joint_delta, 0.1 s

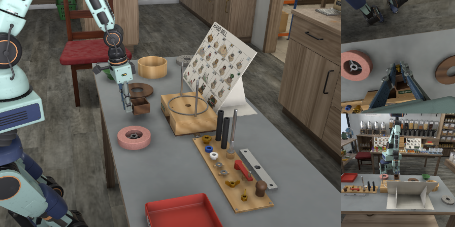R joints -5 29 -16 130 27 16 -19, 423 -63 858, 13 -3 -99, 24 97 0, 16. Torso joints 372. Base. Camera -198 -1137 1521, 53 69 -49, 80 -60 2

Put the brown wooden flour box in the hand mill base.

R530519476455508526493484
